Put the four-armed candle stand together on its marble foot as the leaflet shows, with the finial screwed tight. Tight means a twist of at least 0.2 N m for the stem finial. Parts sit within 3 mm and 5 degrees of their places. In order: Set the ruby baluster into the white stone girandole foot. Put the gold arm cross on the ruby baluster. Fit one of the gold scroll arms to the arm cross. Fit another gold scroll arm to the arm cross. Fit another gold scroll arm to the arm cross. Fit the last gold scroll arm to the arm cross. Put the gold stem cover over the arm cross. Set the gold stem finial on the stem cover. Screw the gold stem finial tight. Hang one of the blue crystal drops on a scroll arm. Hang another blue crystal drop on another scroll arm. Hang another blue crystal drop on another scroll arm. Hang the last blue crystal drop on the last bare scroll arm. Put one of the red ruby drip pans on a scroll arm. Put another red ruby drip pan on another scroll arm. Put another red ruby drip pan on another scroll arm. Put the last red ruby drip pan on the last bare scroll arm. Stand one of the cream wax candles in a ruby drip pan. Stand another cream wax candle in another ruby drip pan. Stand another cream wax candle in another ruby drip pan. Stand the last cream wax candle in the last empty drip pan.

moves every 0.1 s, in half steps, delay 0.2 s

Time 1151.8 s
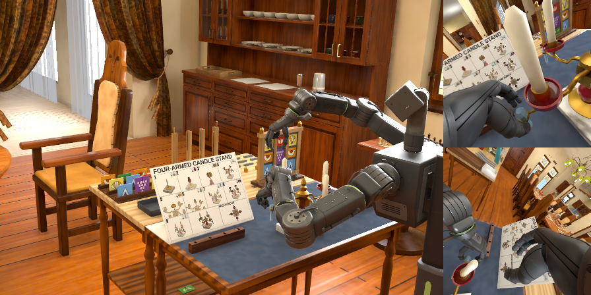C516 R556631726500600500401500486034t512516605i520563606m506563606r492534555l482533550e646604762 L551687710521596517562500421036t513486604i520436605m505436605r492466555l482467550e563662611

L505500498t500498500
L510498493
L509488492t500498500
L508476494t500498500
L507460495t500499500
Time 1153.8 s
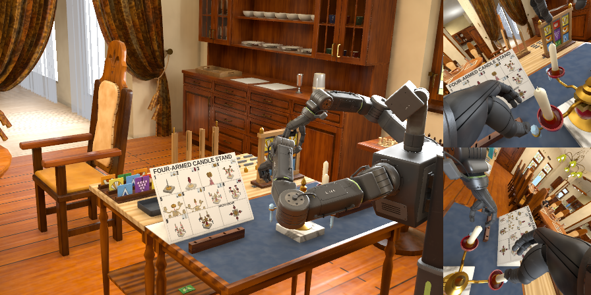C516 R576633745499600500400499493034t512516605i520563606m506563606r492534555l482533550e664604779 L552658709521596517562500421036t513485604i520436605m505436605r492466555l482467550e558647613

R612512591499512498500 L504458498e496468506
R614512594501512497500 Le499488503
R614514596501512497500
R613514597501510497500
R610512596499510498500
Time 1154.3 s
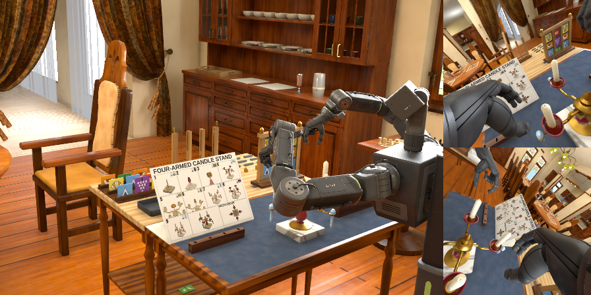C516 R598636764499600500400499501034t512516605i520563606m506563606r492533555l482533550e688608790 L552646709521596517562500421036t513485604i520436605m505436605r492466555l482467550e556639616

R610512596499510498500
R610510596499512498500
R612508595501512497500
R612508595501512497500e604534483
R611510593501512497500
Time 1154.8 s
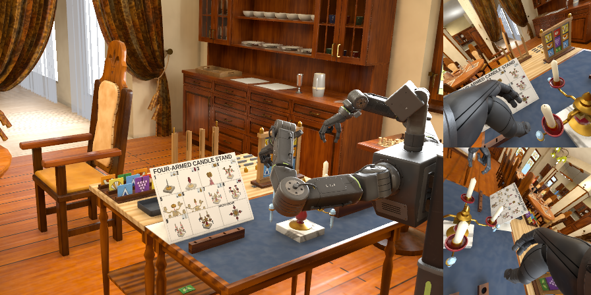C516 R620638783499600500400499509034t512516605i520563606m506563606r492533555l482533550e713617793 L552646709521596517562500421036t513485604i520436605m505436605r492466555l482467550e556639616

R611510593499512498500
R611510593499512498500
R612512595499512498500
R609514594502510499500
R606514593502510499500
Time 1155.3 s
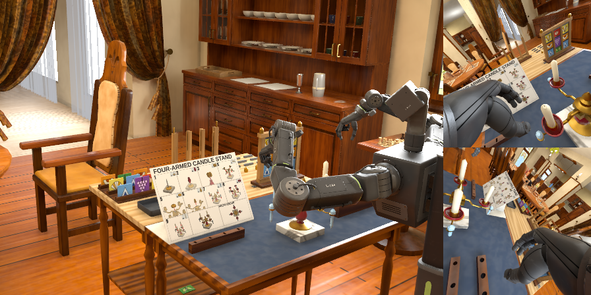C516 R642641802499600499402499517034t512516605i520563606m506563606r492534555l482533550e732624789 L552646709521596517562500421036t513485604i520436605m505436605r492466555l482467550e556639616

R595514583502510499500
R581512569501510497500
R552510545
hold
hold
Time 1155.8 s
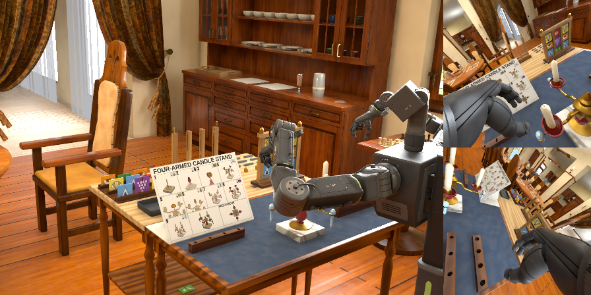C516 R662644820499600500403499524034t512516605i520563606m506563606r492533555l482533550e744630784 L552646709521596517562500421036t513485604i520436605m505436605r492466555l482467550e556639616

R504498500
hold
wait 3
R498498496 L499500498
R498498495
hold
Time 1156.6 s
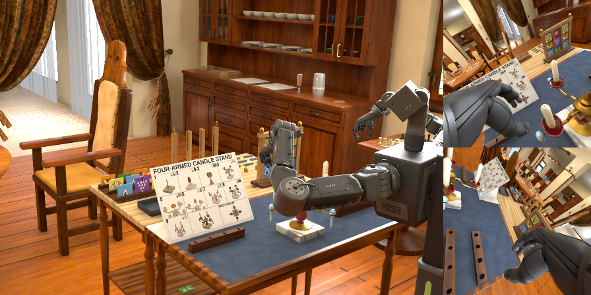C516 R664644822500600500403500525034t512516605i520563606m506563606r492533555l482533550e745631783 L552646709521596517562500421036t513485604i520436605m505436605r492466555l482467550e556639616

hold
hold
hold
B496500500
B484502500
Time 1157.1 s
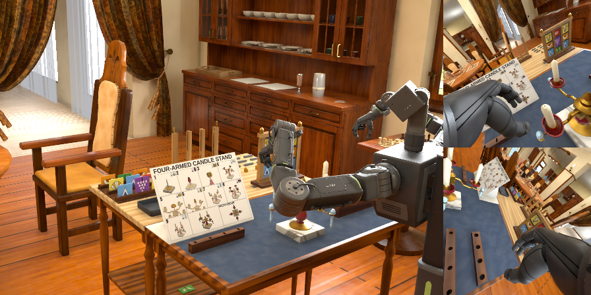C516 R663644821500600500403500525034t512516605i520563606m506563606r492533555l482533550e745631783 L552646709521596517562500421036t513485604i520436605m505436605r492466555l482467550e556639616

B468504500
R508492488501500502500 B455505500
R510492487 B451505501
B454504501
B465503500
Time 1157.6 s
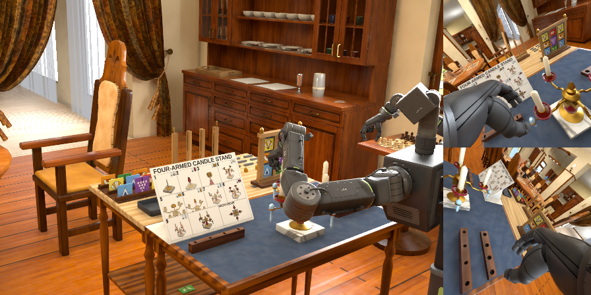C516 R673644810500600500403500525034t512516605i520563606m506563606r492533555l482533550e753631773 L561646697521596517562500421036t513485604i520436605m505436605r492466555l482467550e564639606

B482502500
hold
hold
hold
hold
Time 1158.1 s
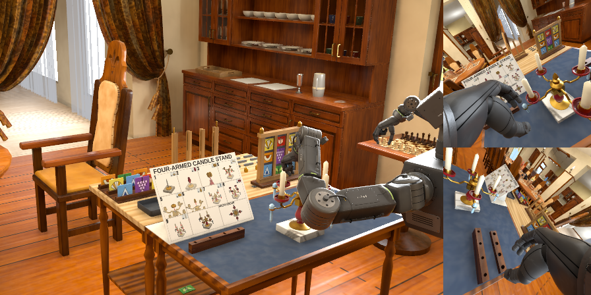C516 R680644801500600500403500525034t512516605i520563606m506563606r492534555l482533550e761631763 L569646688521596516562500421036t513485604i520436605m505436605r492466555l482467550e573639595

hold
R504496494
hold
hold
hold
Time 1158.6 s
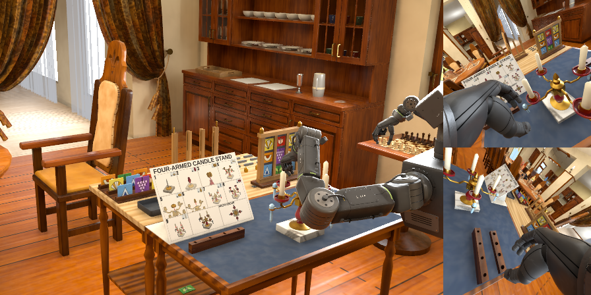C516 R681644800500600500403500525034t512516605i520563606m506563606r492534555l482533550e762631762 L569646687521596517562500421036t513485604i520436605m505436605r492466555l482467550e573639595

hold
L508486492499510503500
L511476486498520505500e500482496
Re499496498 L524474476495534509500e506470484
L536480467493542510500e514466472
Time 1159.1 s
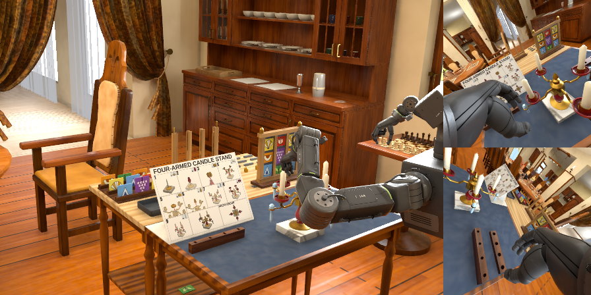C516 R680644800500600500403500525034t512516605i520563606m506563606r492534555l482533550e762631762 L569645687521597516560500420036t513485604i520436605m505436605r492466555l482467550e573639595

L546492460494546511500e519472463
L552502460494548511500
L556512464495548513500
L559520470495548513500
L557528475497548512500
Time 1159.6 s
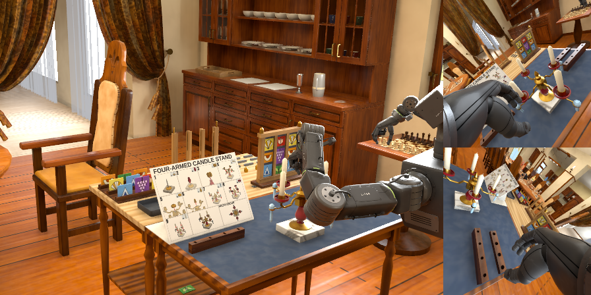C516 R680644800500600500403500525034t512516605i520563606m506563606r492533555l482533550e762631762 L577643681516599506534501406036t513485604i520436605m505436605r492466555l482467550e576633589

L557532480497550512500
L554536485499550513500
L553538492499550513500
L552542499501550513500
L552544503501548513500
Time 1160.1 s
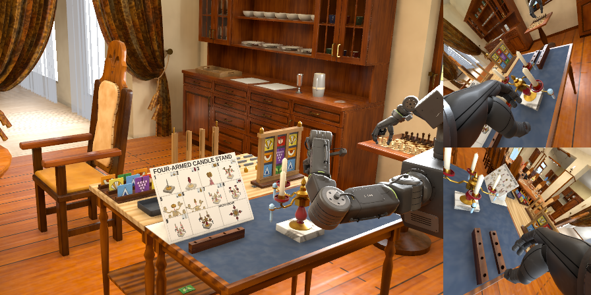C516 R680644801500600500403500525034t512516605i520563606m506563606r492533555l482533550e762631762 L588649677507600500500500400036t513485604i520436605m505436605r492466555l482467550e578634585

L548546510503548512500
L545546513504548514500
L543546518506550513500
L542546521506550513500
L540546526507550512500
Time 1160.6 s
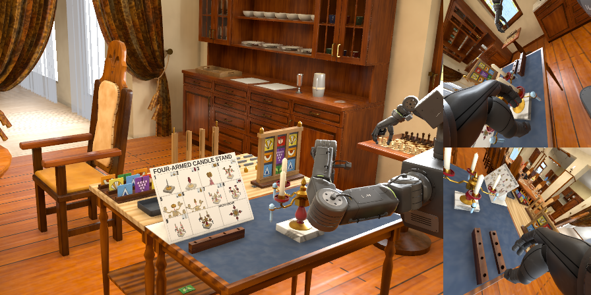C516 R680644801500600500403500525034t512516605i520563606m506563606r492533555l482533550e762631762 L597658678497600501466500406036t513485604i520436605m505436605r492466555l482467550e577636586

L537546530507548512500
L533544536509548511500
L530542539509548511500
L527540543510548509500
L525540546510548509500e482526565
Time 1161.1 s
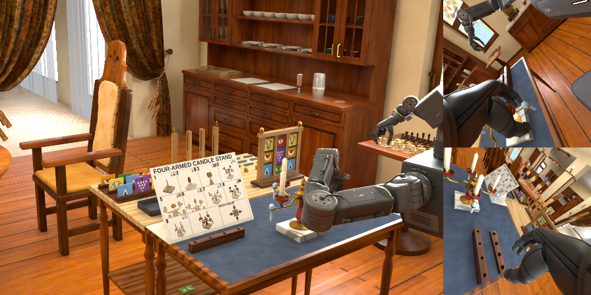C516 R680644801500600500403500525034t512516605i520563606m506563606r492534555l482533550e762631762 L605667685490599508436500423036t513485604i520436605m505436605r492466555l482467550e574641594

L522540545510548509500e485526561
L519538544512548508500e489526559
L515536539512544508500
L509532531511536506500
L504522520508524503500
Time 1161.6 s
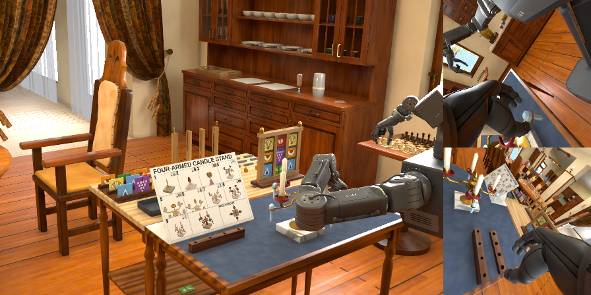C516 R680644801500600500403500525034t512516605i520563606m506563606r492534555l482533550e762630762 L609676695489598518414500449036t513485604i520436605m505436605r492466555l482467550e570646607

hold
hold
hold
hold
hold
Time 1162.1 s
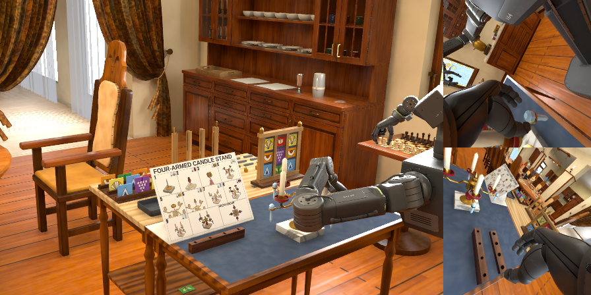C516 R680644801500600500403500525034t512516605i520563606m506563606r492534555l482533550e762630762 L610679699490597524408500461036t513485604i520436605m505436605r492466555l482467550e570650612

hold
hold
L500498496
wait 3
L501516497
L504532498
L505544498498500501500
L506544499
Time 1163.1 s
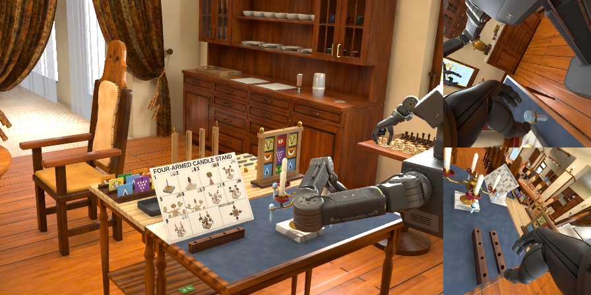C516 R680644801500600500403500525034t512516605i520563606m506563606r492533555l482533550e762630762 L610680698490597524408500461036t513485604i520436605m505436605r492466555l482467550e570650612

L510532502
L514518507
L517506510
L516502511
hold
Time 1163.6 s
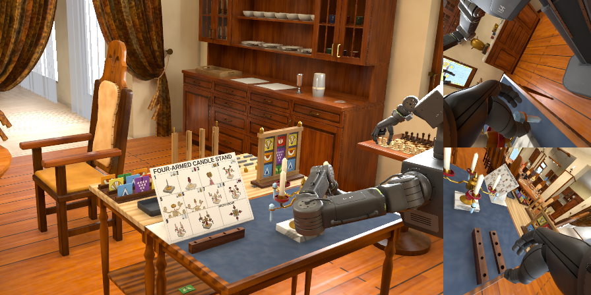C516 R680644801500600500403500525034t512516605i520563606m506563606r492534555l482533550e762630762 L611687699490597523408499461036t513485604i520436605m505436605r492466555l482467550e570653613

L505500502503500501500
L497498497t499499500
L492496492t499498500
L490486491500500500500
L492474492t499498500
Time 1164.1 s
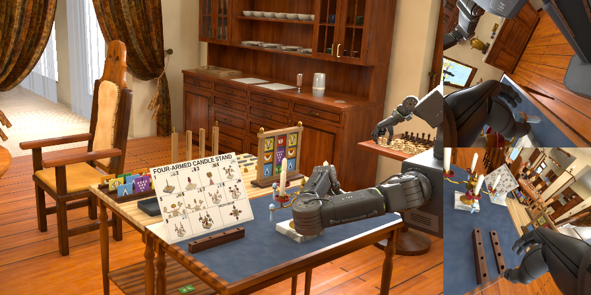C516 R680644801500600500403500525034t512516605i520563606m506563606r492534555l482533550e762630762 L613687701489597524408499461037t513486605i520436605m505436605r492466555l482467550e570654614

L496460495
L501454497
L501464497t500501500
hold
hold
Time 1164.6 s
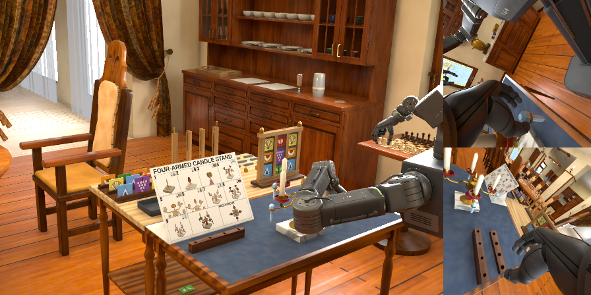C516 R680644801500600500403500525034t512516605i520563606m506563606r492533555l482533550e762630762 L612682700489597524408499461035t512484605i520436605m505436605r492466555l482467550e570651614

hold
hold
L498512496
L496526495499500498500
L496540495
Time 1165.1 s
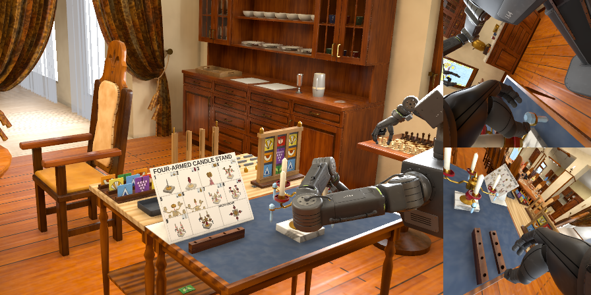C516 R680644801500600500403500525034t512516605i520563606m506563606r492533555l482533550e762630762 L612680700489597524408499461036t512485605i520436605m505436605r492466555l482467550e570651614

L498544496
L504532500
L511518504e499502507
L513506505
L513500505
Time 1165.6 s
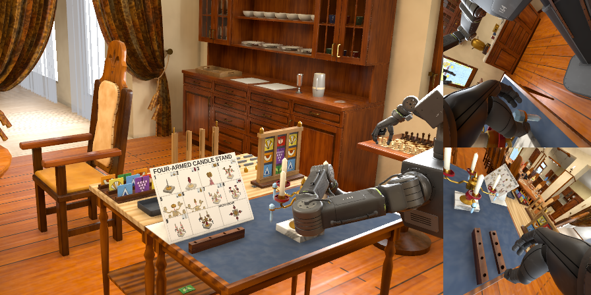C516 R680644801500600500403500525034t512516605i520563606m506563606r492533555l482533550e762630762 L612687700490597523408500461036t512485605i520436605m505436605r492466555l482467550e570654613

L510498502
hold
L498498495t501499500
L492498491t501498500
L492488491
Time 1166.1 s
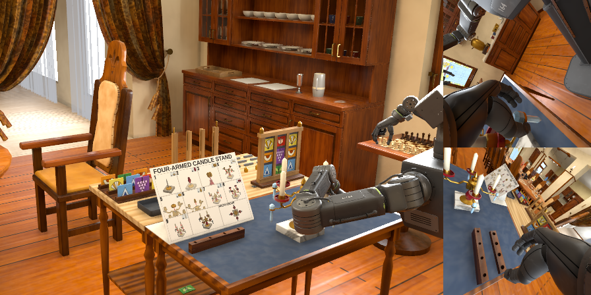C516 R680644801500600500403500525034t512516605i520563606m506563606r492533555l482533550e762631762 L613687701490597523408500461037t512486605i520436605m505436605r492466555l482467550e570653615

L494476492
L498462495
L498456496t500501500
L498464496
hold
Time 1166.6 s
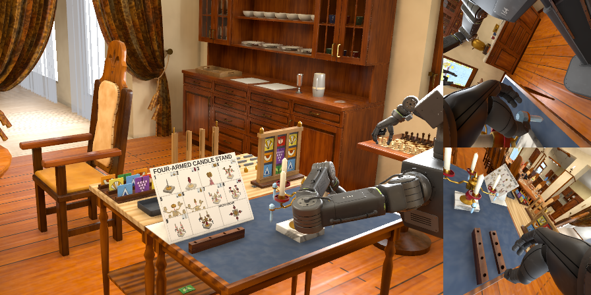C516 R680644801500600500403500525034t512516605i520563606m506563606r492533555l482533550e762631762 L612683700490597523408500461035t513485605i520436605m505436605r492466555l482467550e570652613

hold
hold
hold
R479506481500506500500t501499500i500501500m500501500 L499488498
R456514465500514500500 L500474496
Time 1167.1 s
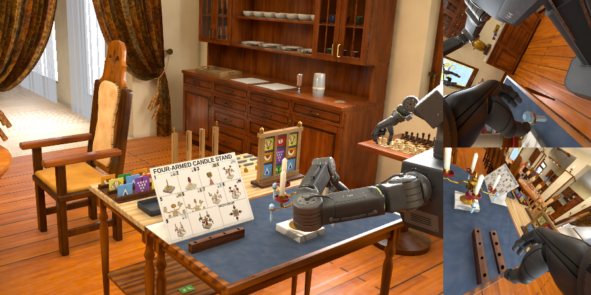C516 R680644801500600500403500525034t512516605i520563606m506563606r492533555l482533550e762631762 L612680699490597523408500461036t513485605i520436605m505436605r492466555l482467550e570650614

R425524443500522500500 L497454484
R403532429500526500500 L495438463
R390538419500528500500 L488428433
R389540418501530502500 L482424405500498500500
R391540417501532502500 L474428396500490500500
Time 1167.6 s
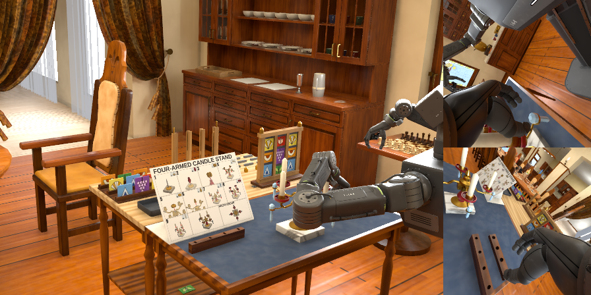C516 R668648792501600500407501536036t513515605i520564606m506564606r492533555l482533550e758630764 L611672697490597523408500461036t513485605i520436605m505436605r492466555l482467550e569647613

R391542417501532502500 L466436397497482499500
R391546417501532502500 L458448414494470496500
R389552418501530502500e377464528 L450458430491460495500
R393558420501530502500e370450518 L441464445490454493500
R397562421501532502500e362434504 L432468455492452492500
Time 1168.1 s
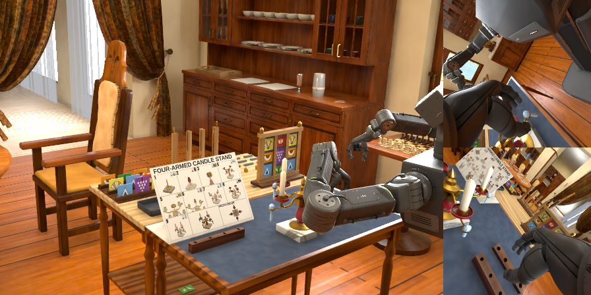C516 R646657776501600500417501556036t513515605i520564606m506564606r492533555l482533550e742626772 L604659678488597521413500451036t513485605i520436605m505436605r492466555l482467550e575639592

R403570423501532502500e354430490 L426472465493450494500
R409574427501532502500e351436478 L420476472493450494500
R426576441501528502500e366456474 L416478478493450494500
R446572456501524502500e389470472 L412478484495450493500
R469552474501516502500e428486479 L414478488495450493500
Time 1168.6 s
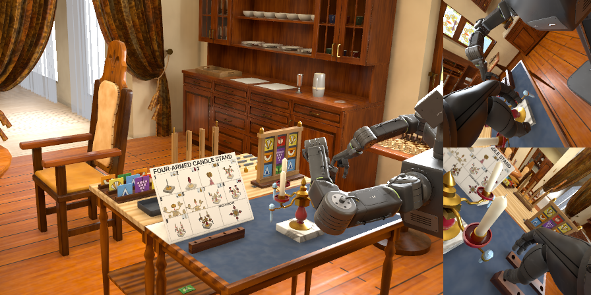C516 R625671760501600500431501572036t513515605i520564606m506564606r492533555l482533550e713614773 L590653669487599512435501424036t513485605i520436605m505436605r492466555l482467550e582635580

Re462494488 L416478489495450493500
L418480488495450493500
L420480487497450493500
L419482485497450493500
L417484486498450495500
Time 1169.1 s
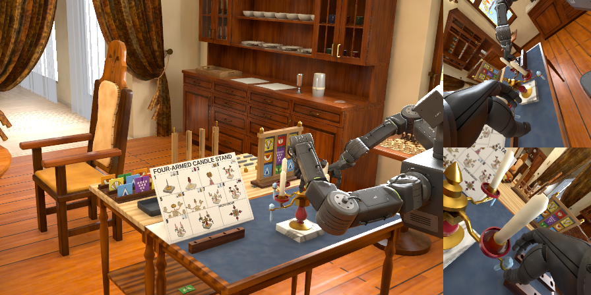C516 R619680756500600500438500578036t513515605i520564606m506564606r492533555l482533550e699611769 L572649666491599504465500406036t513485605i520436605m505436605r492466555l482467550e583634578

L417484484499450494500
L417484484499450494500
L419484479499450494500
L422484476499450494500
L431486473499456494500
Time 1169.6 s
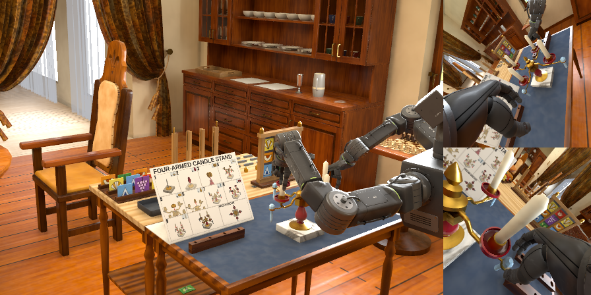C516 R619680756500600500438500578036t513515605i520564606m506564606r492533555l482533550e699611769 L554646663496600501499501400036t513485605i520436605m505436605r492466555l482467550e582634579

L444488477500462496500
L462490484501476497500
hold
hold
hold
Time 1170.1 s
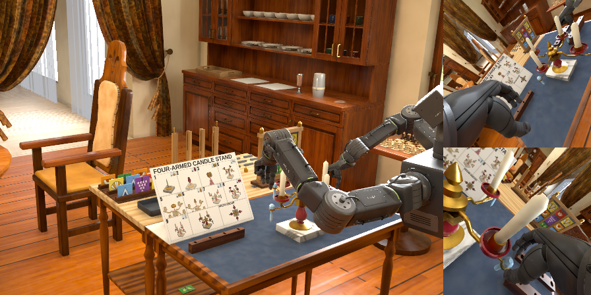C516 R619680756500600500438500578036t513515605i520564606m506564606r492533555l482533550e699611769 L542644658501600500526500403036t513485605i520436605m505436605r492466555l482467550e581634580

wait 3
L505498502
R505500502 Le501496502
hold
L505498502
hold
hold
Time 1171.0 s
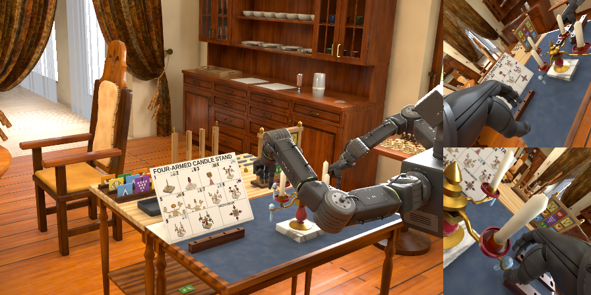C516 R619680756500600500438500578036t513515605i520564606m506564606r492533555l482533550e699611769 L541644658500600500526500404036t513485605i520436605m505436605r492466555l482467550e581634580

hold
R499510503
R495524504
R495536504
R496540506
R496530511
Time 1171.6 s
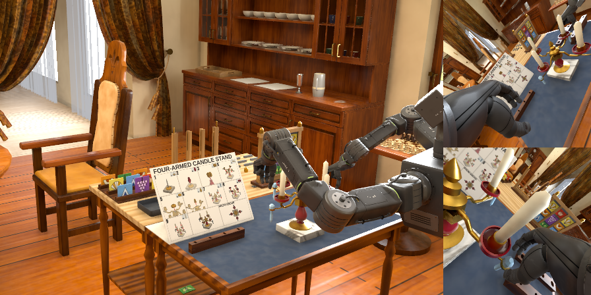C516 R619681756500600500438500578036t513515605i520564606m506564606r492533555l482533550e698611769 L542644659500600500526500404036t513485605i520436605m505436605r492466555l482467550e581634580

R492516517
R490506517
R492500517
R494500511t500501499
R500500504
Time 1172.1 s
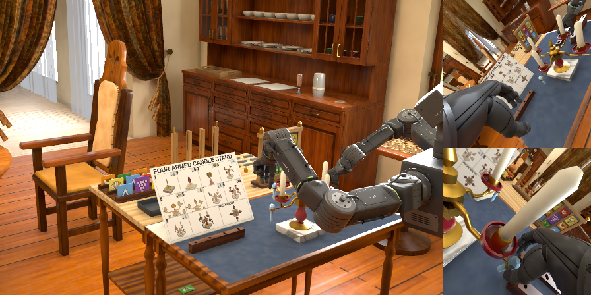C516 R617687759500600500438500578037t513514605i520564606m506564606r492533555l482533550e696615770 L542644659500600500526500404036t513485605i520436605m505436605r492466555l482467550e581634580

R505498498t500502499
R509494492e501492497
R509484492t500502500e505484496
R506472493
R503460497
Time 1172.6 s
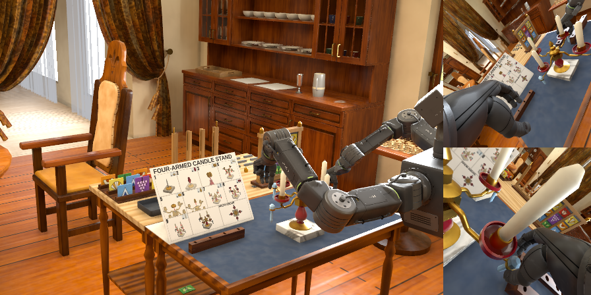C516 R616687760500600500438500578037t513514604i520564606m506564606r492533555l482533550e696615770 L542644659500600500526500404036t513485605i520436605m505436605r492466555l482467550e581634580

R501454497
R502466499t500499500
hold
R503492501
hold
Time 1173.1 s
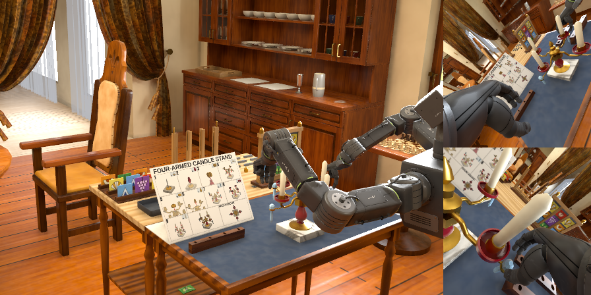C516 R617680759500600500438500578035t513516604i520564606m506564606r492533555l482533550e698611769 L542644659500600500526500404036t513485605i520436605m505436605r492466555l482467550e581634580

hold
hold
R504486498
R506474499
R512454497498492501500
R524438494498482501500
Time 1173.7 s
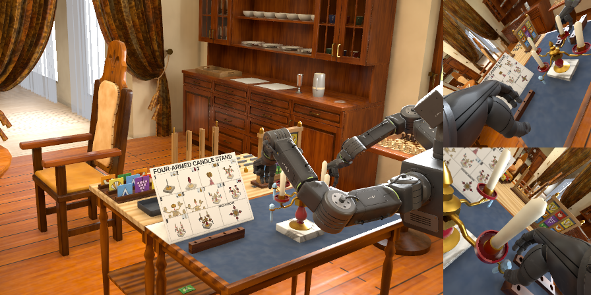C516 R617679759500600500438500578036t513515604i520564606m506564606r492533555l482533550e698611769 L542644659500600500526500404036t513485605i520436605m505436605r492466555l482467550e581634580

R543418488500470500500e571468502
R561404480500460500500e594466500
R573396477500456500500e607472499
R577394477500452500500e612482497
R582392477500452500500
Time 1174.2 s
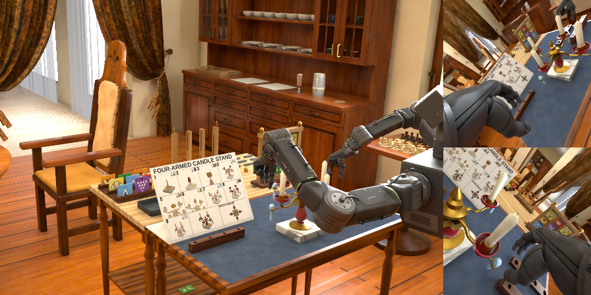C516 R622666757500600500428500569036t513515604i520564606m506564606r492533555l482533550e709606769 L542644659501600500526500404036t513485605i520436605m505436605r492466555l482467550e581634580

R582394477499452498500
R583396475499452498500
R578400474499454498500
R573412477499458498500
R563428479497464499500
